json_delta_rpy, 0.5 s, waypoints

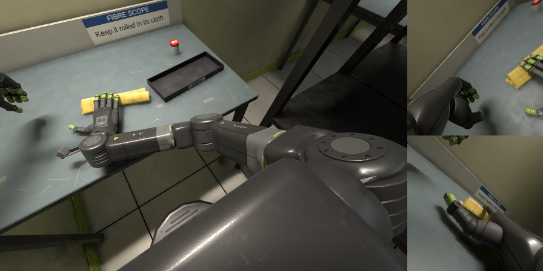R 574 47 786, 47 -16 -87, 84 -22 49, 89, tips 115 46 47, 27 146 93, 4 154 101, -18 145 97, -40 124 83. L 638 228 933, 0 0 -100, -95 30 0, 26, tips 15 -26 124, 21 -67 125, 4 -67 125, -12 -67 122, -27 -69 109. Base. Camera 89 -36 1322, 40 -30 -86, -54 -84 4

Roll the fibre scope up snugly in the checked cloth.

{"right": {"position": {"x": 64.1, "y": -19.1, "z": -7.7}, "rotation": {"roll": 0.1, "pitch": 0.8, "yaw": 0.1}, "grip": 0.90, "thumb": {"thumb_x": 0.0, "thumb_y": 0.2, "thumb_z": 0.5}, "index": {"index_x": 0.0, "index_y": -3.0, "index_z": 3.7}, "middle": {"middle_x": 0.1, "middle_y": -0.6, "middle_z": 0.7}, "ring": {"ring_x": -0.1, "ring_y": -0.1, "ring_z": 1.2}, "little": {"little_x": 0.3, "little_y": -1.7, "little_z": 2.0}}, "left": {"position": {"x": 0.9, "y": -0.1, "z": -0.8}, "rotation": {"roll": 0.1, "pitch": 0.1, "yaw": -0.2}, "grip": 0.26, "thumb": {"thumb_x": -0.1, "thumb_y": -0.1, "thumb_z": 0.0}, "index": {"index_x": 0.5, "index_y": 0.2, "index_z": 0.3}, "middle": {"middle_x": 0.0, "middle_y": 0.1, "middle_z": 0.0}, "ring": {"ring_x": 0.0, "ring_y": -0.1, "ring_z": 0.0}, "little": {"little_x": -0.4, "little_y": -0.7, "little_z": -0.5}}, "base": {"forward": -0.1, "left": 0.0, "turn_left": 0.0}}
